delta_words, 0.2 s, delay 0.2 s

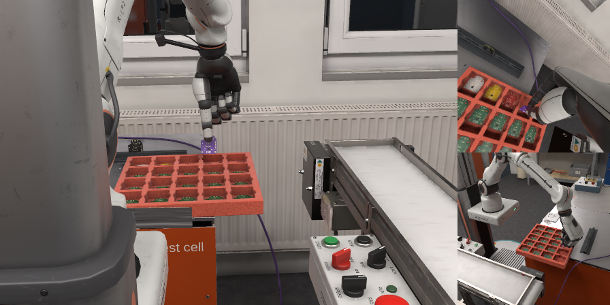R -54 359 1231, 1 92 -38, 6 38 92, 0, tips 22 56 177, 24 75 179, 9 62 97, -14 58 86, -30 57 79. Base. Camera 1190, 0 31 95, 100 2 0

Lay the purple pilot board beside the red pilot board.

R right 10 down 9 near 3 tipaway 0t501504499i501496499m499500501r500500500l501500501 B500500500
